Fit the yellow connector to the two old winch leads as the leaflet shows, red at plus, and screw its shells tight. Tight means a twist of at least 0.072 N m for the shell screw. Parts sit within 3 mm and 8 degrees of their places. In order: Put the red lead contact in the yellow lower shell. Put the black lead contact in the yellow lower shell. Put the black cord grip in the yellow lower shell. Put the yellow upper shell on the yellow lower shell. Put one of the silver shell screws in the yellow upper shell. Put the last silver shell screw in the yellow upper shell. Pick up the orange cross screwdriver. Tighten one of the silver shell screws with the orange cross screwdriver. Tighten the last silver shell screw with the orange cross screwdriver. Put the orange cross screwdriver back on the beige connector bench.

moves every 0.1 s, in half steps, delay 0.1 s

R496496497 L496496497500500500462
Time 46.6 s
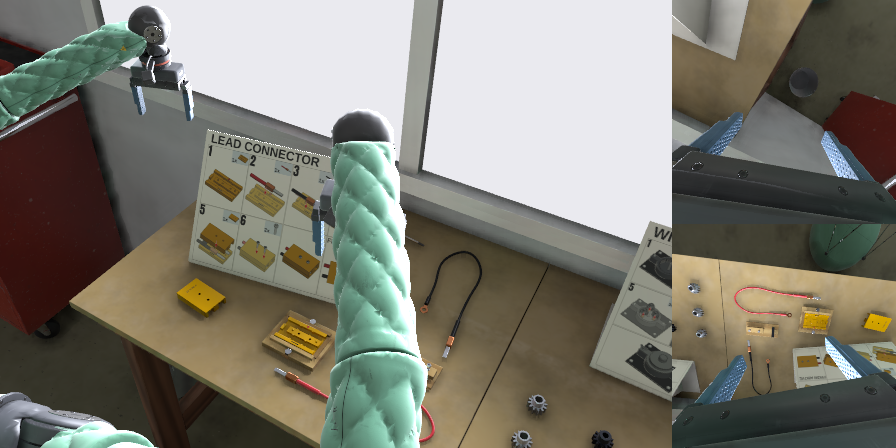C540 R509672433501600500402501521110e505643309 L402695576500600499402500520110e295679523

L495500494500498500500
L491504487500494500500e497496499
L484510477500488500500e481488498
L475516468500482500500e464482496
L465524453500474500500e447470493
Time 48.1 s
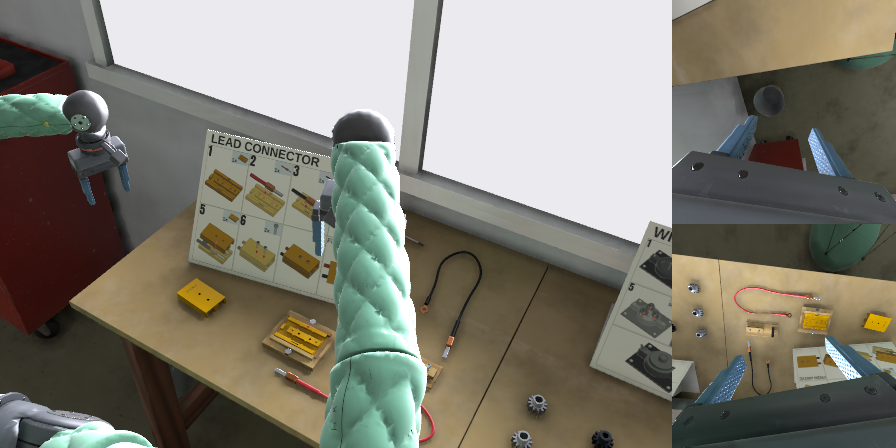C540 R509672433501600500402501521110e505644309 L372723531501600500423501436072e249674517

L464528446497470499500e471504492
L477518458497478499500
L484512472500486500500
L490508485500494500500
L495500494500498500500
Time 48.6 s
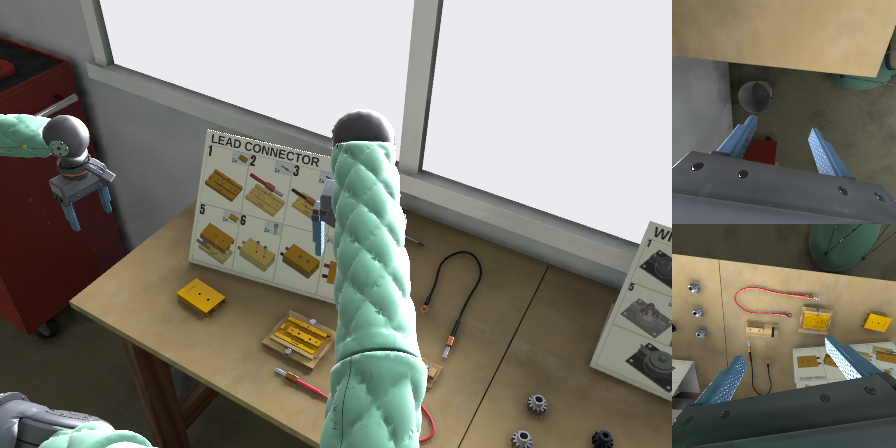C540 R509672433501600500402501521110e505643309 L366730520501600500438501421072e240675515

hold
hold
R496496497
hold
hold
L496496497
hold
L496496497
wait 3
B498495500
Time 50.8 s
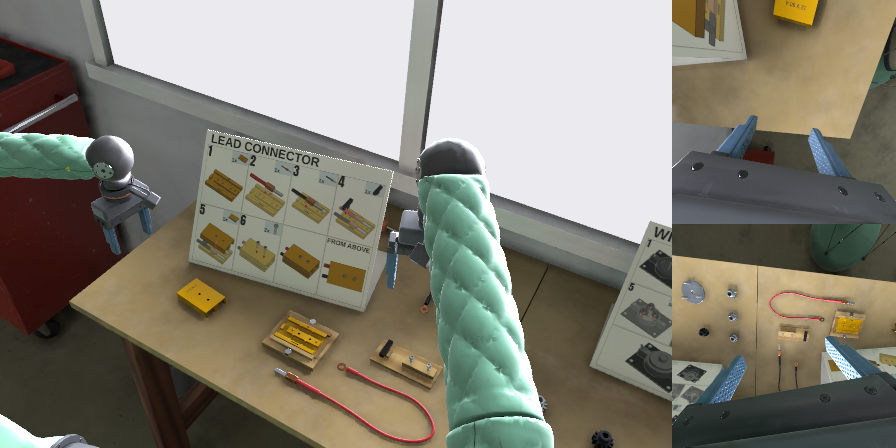C540 R536672415501600500402501521110e535644289 L393730502501600499438500421072e270675496

B478444499
B481448500
B483452500
B484457499
B486464499
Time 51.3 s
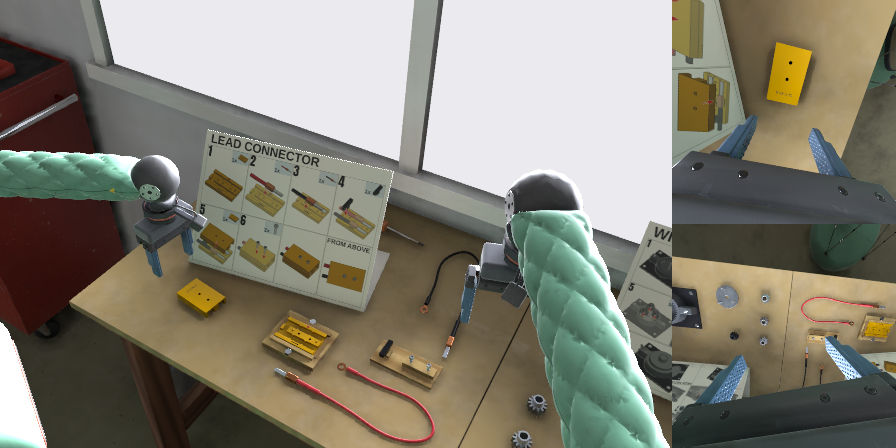C540 R564672397501600500402501521110e560643274 L421729485501600500438500421072e294675480

B489471500
B492479500
B496489500
hold
hold
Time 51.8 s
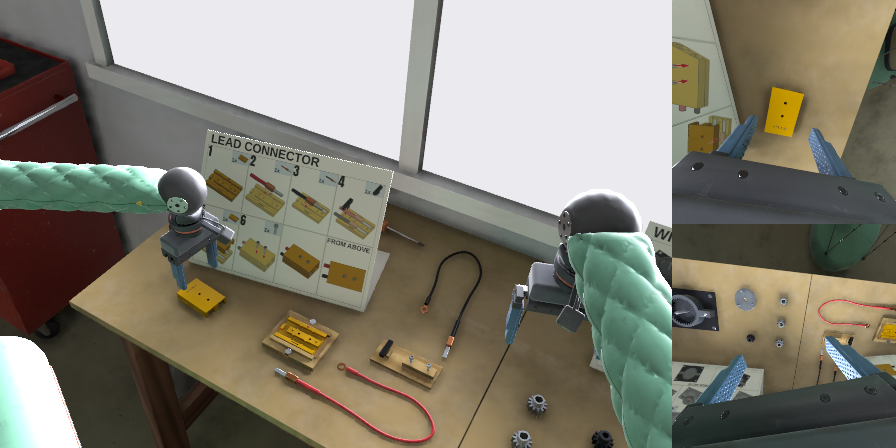C540 R576672389501600500402501522110e572643266 L433730477501600500438500421072e306675472

hold
hold
hold
hold
hold
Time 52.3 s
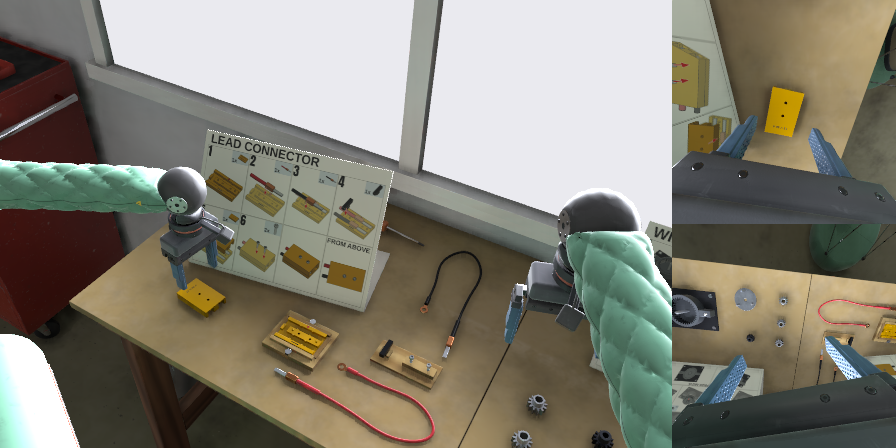C540 R576672389501600500402501522110e572643265 L433730477501600500438500421072e307675472

hold
L497506499
L499518498
L500538500
L498552501
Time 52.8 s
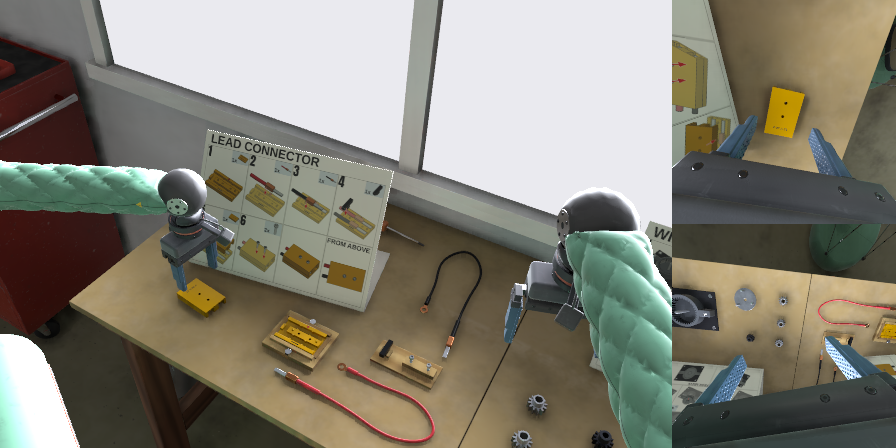C540 R576672390501600500402501522110e572643266 L432731477501600499438500421072e307676473

L496554500
L493548499500498500500
L496532500
L499520498e507510505
L499512498e506504504
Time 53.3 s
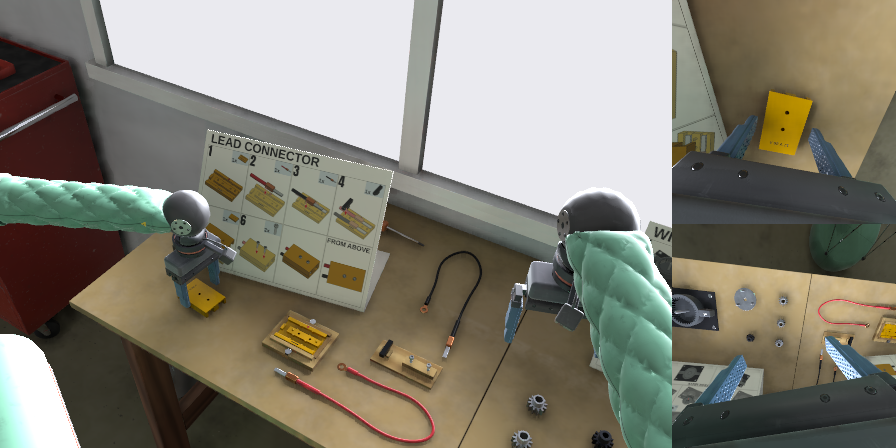C540 R576672390501600500402501522110e572643266 L432744478501600499439500421072e307682474

L499510498
L499508498
L499506498
hold
hold
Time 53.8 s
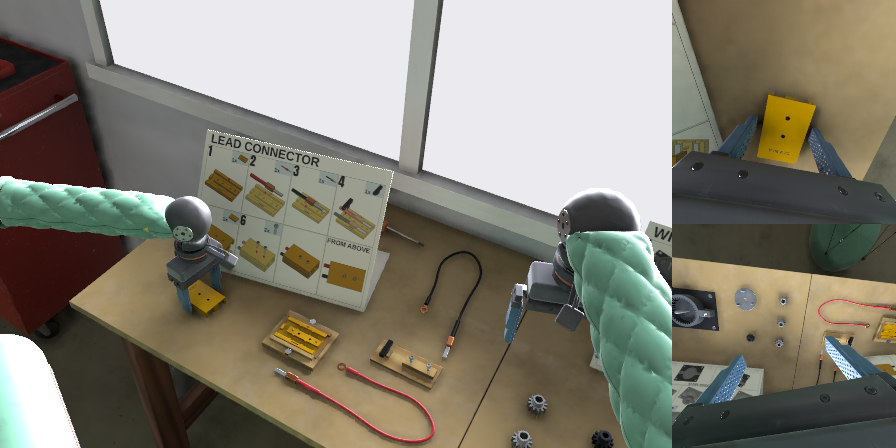C540 R576672390501600500402501522110e572643266 L432747478501600499439500421072e307683475

hold
hold
R491500500500504500460 L497496499502500499460
R483506502500508500460 L497498499502500499460
R471512508500514500460 L497498499499500498460
R458518514500522500460 L497496499499500498460
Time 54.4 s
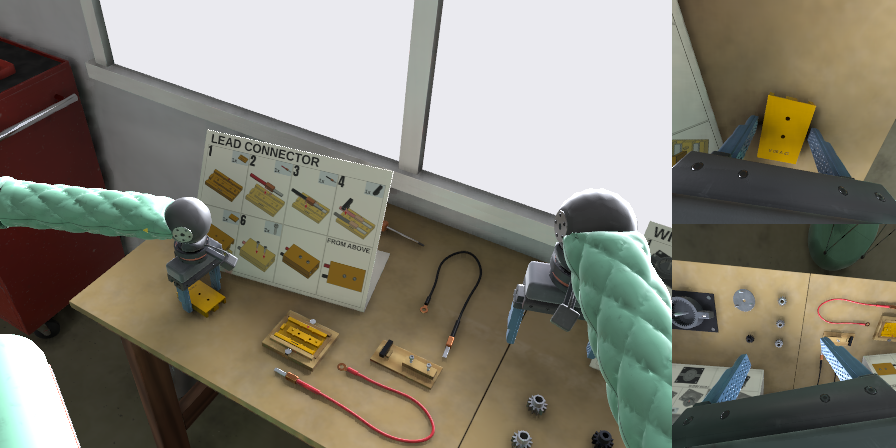C540 R574673390501600500403501524087e571643266 L432747478501600500439501421060e307683474

R442528523500532500460 L497488499500500500490
R429540524500540500478 L497474499500500500490
R417548531502546499500e472442534 L497454499500500500490
R408552535502552499500e466430544 L491440500
R400556541500556500500e490452561 L484436499500496500500
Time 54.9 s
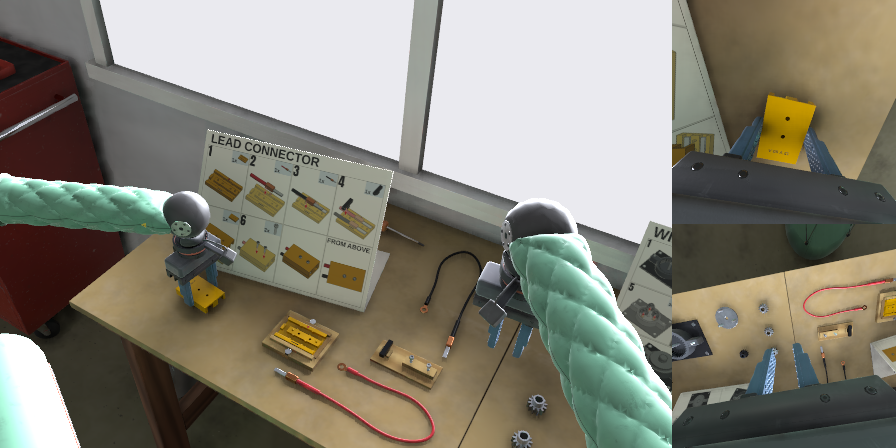C540 R560682397501600499414501552026e566633269 L432743478501600499439500421055e306681474

R394560542501560502500e507468572 L475440499500494500500
R394560542503560501500e520480580 L469448500500494500500
R395556540503560501500e518478585 L463452498500492500500
R395558540503560501500e519484596 L458456497500492500500
R393562541501562502500e511476606 L457456495500492500500
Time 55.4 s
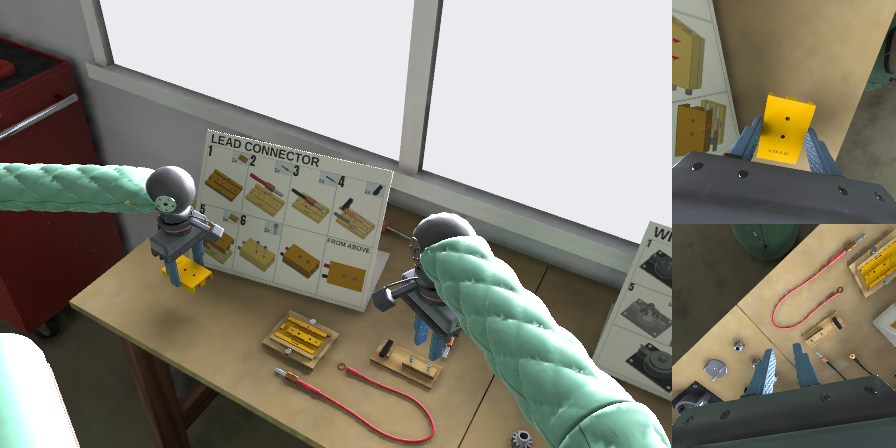C540 R535697409501600499451502587026e565622285 L426729478501600500443501418055e301675470

R395560540501560502500e510478614 L462458497500492500500
R397560541501560502500e516488622 L467460497500492500500
R402558536503560501500e515496622 L476472496500494500500
R401560534503560501500e504492628 L485480496
R403556533503556501500e485480631 L491490496
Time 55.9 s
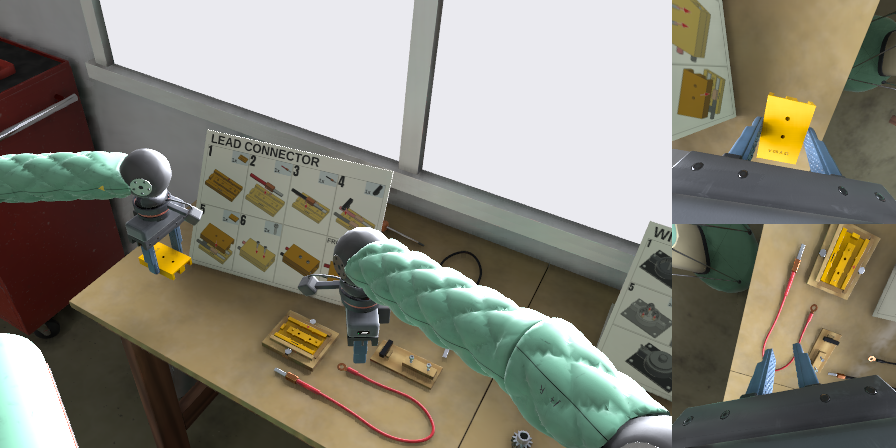C540 R511714420501600498503502600026e567618312 L418720477502600500448501414055e293672465

R406552532501550502500e480482629
R418542528501544502500e467478613
R431536523501538502500e469484598
R446528518503528501500e483498582
R461526511503520501500e487502567
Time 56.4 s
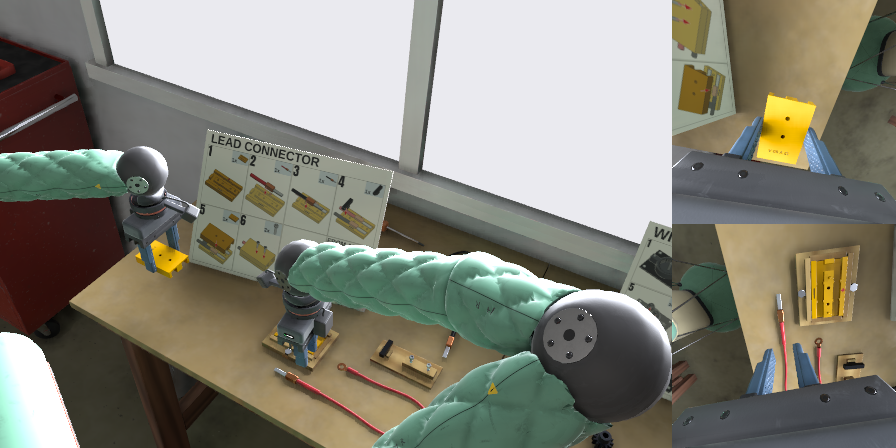C540 R490727427501600498545502589026e560611340 L417719477502600500449501414055e292671465

R478528505501512502500
R489530501
R496524500
R497516499
R499508498
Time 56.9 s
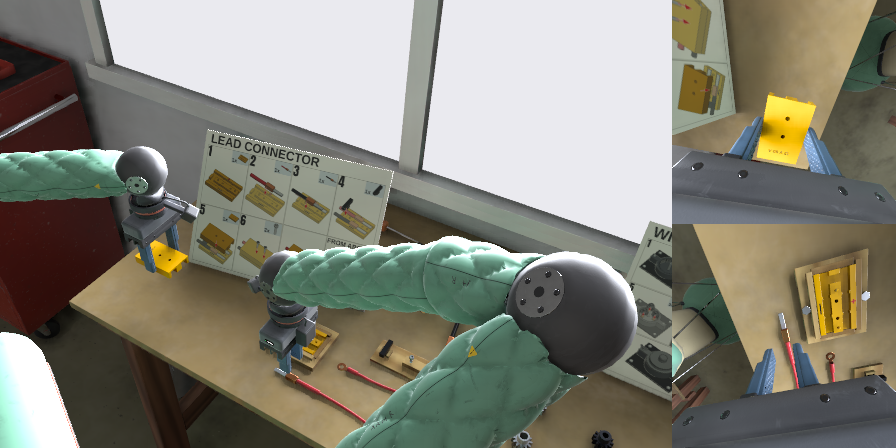C540 R484735429500600498553502585026e557611350 L417719477502600500449501414055e292671465

hold
hold
hold
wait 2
R498494496 L502498499
hold
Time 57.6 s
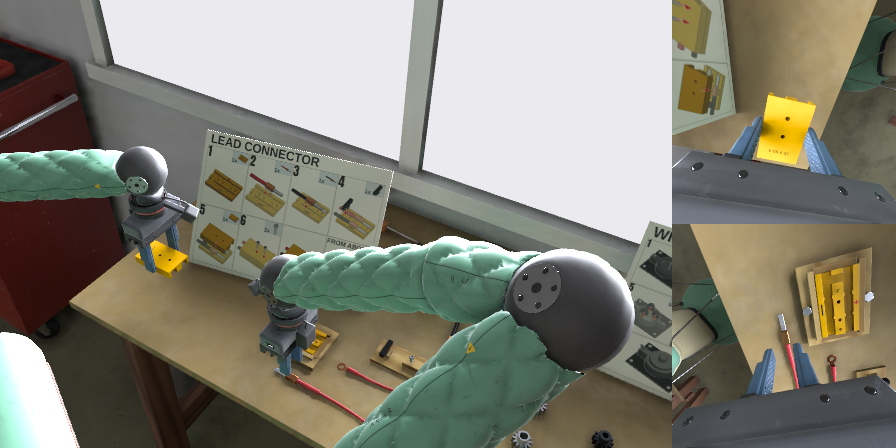C540 R484736429500600499553501585026e557611351 L417719477502600500449501414055e292671465

hold
hold
R500508500
R499520503
R500534504
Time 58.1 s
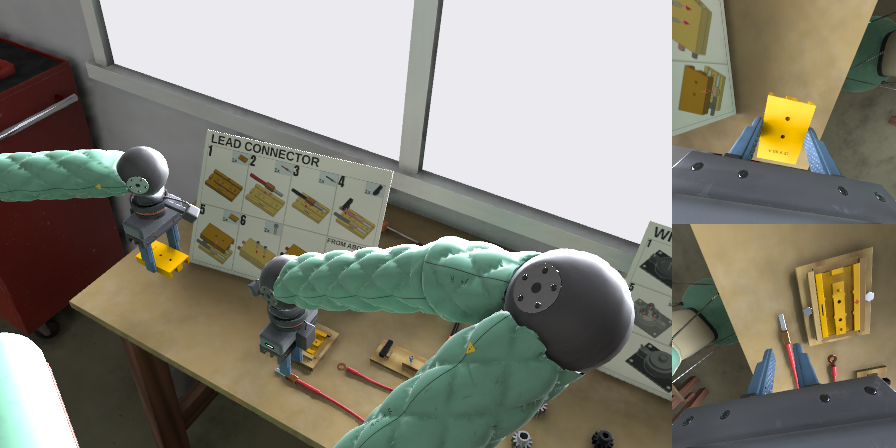C540 R484737429500600499553501585026e557611351 L417719477502600500449501414055e292671465

R500540504502502499500e482498545
R499534503e474492542
R496524502e473488536 L498496496
R497514499e480494528
R499512498e484496526
